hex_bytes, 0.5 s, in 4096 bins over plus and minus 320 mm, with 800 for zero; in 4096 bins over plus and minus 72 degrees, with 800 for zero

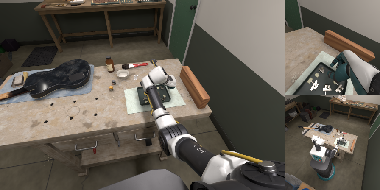R 146 589 613, -12 94 32, 94 0 35, 7, tips 15 31 124, 16 63 125, 7 43 75, -10 40 66, -21 39 60. Base. Head -18 48. Camera 661, 0 74 67, 100 0 0

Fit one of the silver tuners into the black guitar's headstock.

86A8078D57F880A80CED0800800800800800800800800800800800800800800800800800800800800
